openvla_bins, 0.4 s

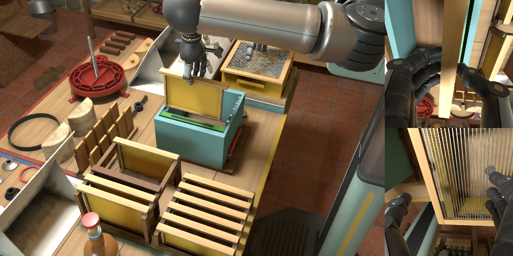R 252 -310 1539, -8 82 56, 45 -48 76, 110, tips 0 -65 145, 23 63 147, 0 63 147, -23 63 147. L 2 -166 1231, 2 68 73, -37 69 -63, 16, tips 0 18 144, 23 -16 146, 0 -16 146, -23 -16 146. Base. Camera 1084, -1 -72 -69

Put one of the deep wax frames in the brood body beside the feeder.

128 128 128 128 128 128 222 128 128 128 128 128 128 128 128 128 128 128 128 135 124 132 128 128 128 3 128 128 128 128 128 128 128 128 128 128 128 128 128 128 128
